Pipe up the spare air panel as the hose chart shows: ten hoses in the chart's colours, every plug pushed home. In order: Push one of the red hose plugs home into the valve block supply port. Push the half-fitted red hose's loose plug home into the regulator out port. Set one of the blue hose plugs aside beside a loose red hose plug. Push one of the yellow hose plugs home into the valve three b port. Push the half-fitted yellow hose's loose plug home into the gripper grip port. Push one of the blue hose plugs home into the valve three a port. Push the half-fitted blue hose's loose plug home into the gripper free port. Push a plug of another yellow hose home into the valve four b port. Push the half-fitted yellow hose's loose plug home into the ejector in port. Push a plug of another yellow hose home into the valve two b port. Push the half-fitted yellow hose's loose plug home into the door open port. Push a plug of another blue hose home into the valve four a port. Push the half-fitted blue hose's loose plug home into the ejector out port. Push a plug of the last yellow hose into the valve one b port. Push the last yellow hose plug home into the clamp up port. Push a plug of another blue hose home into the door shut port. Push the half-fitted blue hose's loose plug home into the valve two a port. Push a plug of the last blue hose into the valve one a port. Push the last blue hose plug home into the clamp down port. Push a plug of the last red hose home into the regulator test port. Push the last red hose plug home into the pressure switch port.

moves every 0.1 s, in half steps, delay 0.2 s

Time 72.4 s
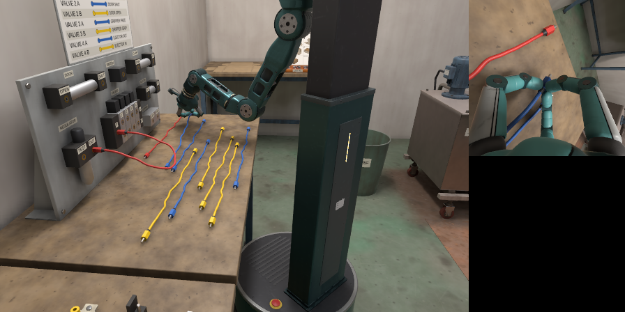C524 R450608621504573568588465532009t500484636i506503636m486508636e516584554

R508524564t500507495i497499498m509493492
R506528544t500508494i495497496m509493492
R502526522i493497495m509493493
R501518507500500500500t500507495i494497496m508494494
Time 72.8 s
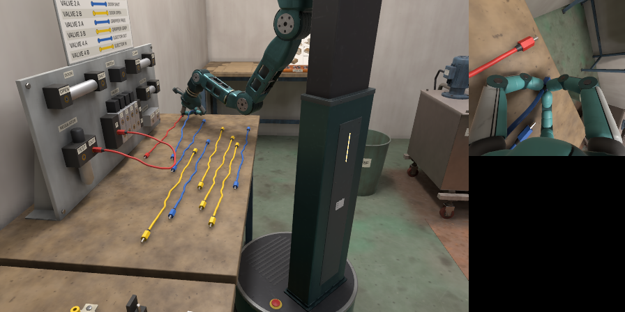C524 R452612637504574567588466532009t500485636i507504637m487507635e514581563

R502512501i493497496m508493494
Rt500508494i493496496m509493493
Rm509493492
Rm509493492
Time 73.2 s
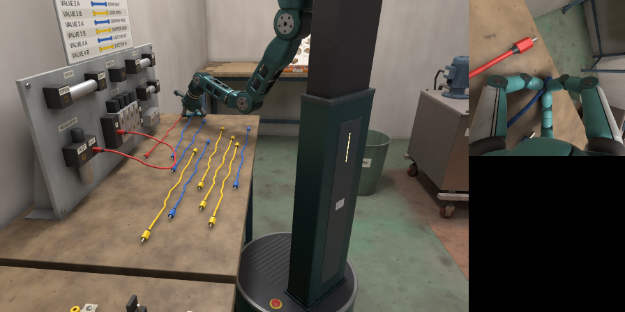C524 R452615639504574567588466532010t500485636i508505636m487507635e514580564

Rt500505497i495498498m506496496
Rt500501500i499499500m501499500
Rt500499500i501500500m499500500
Rt500498500i502501500m498501500
R500502500t500497499
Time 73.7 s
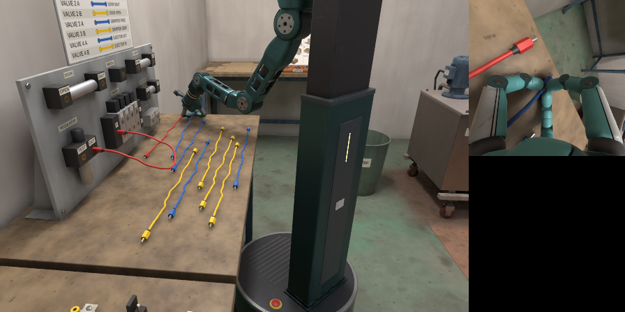C524 R452615639504574567588466532010t500485636i508505636m487508635e514580564

Rt500494500i508505500m495503500
Rt500492500i512507500m492505501
Rt500495500m494503501
hold
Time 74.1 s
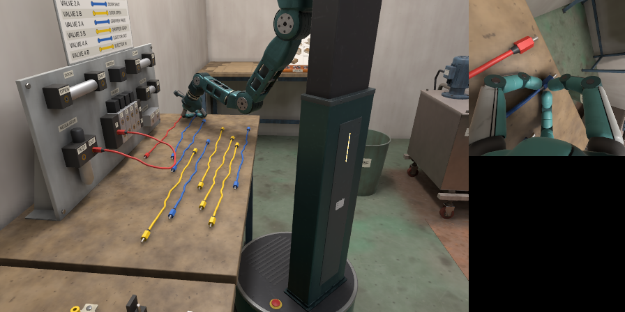C524 R452616639504574567588466532016t500481636i510506636m485509635e514580564

hold
hold
Rt500500501
hold
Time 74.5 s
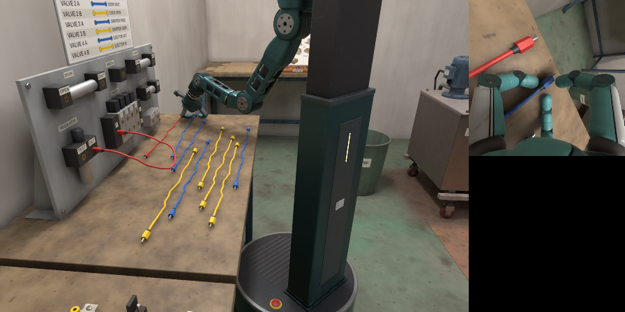C524 R452616639504574567588466532032t500476636i521512636m479512636e514580564

Rt500499501
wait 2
R500482500
R500464500
R498446499
R497440492497500503500
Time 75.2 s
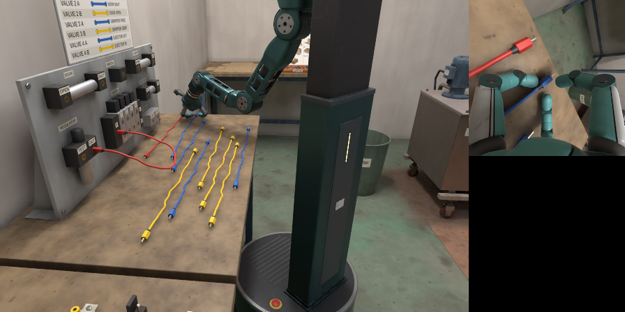C524 R452613639504574567588466532032t500475637i521512636m479512636e514580564

R487454458490494509500
R478476422483490515500
R476492401478488517500
R479496394476486516500
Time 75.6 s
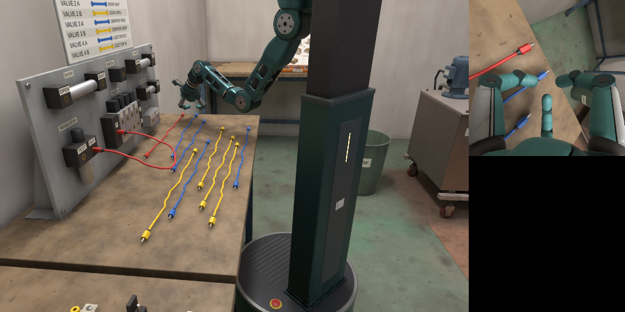C524 R450603632498578563589472537032t500475637i521512636m479512636e513579565

R483496391476484516500
R486496392476484516500
R489494391478482512500
R491492390478480510500
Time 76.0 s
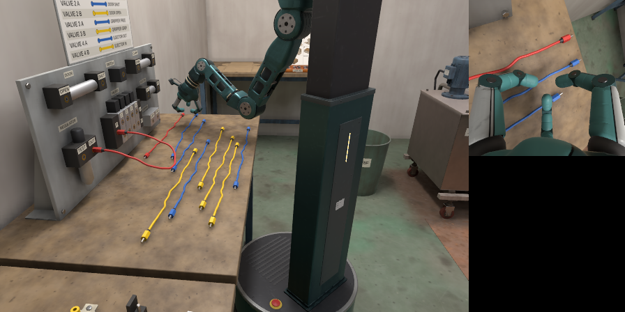C524 R445601609482586548586490550032t500475637i521512636m479512636e517583558

R490492390478478510500
R486490392481478509500
R484488394482478508500
R484488392482476506500
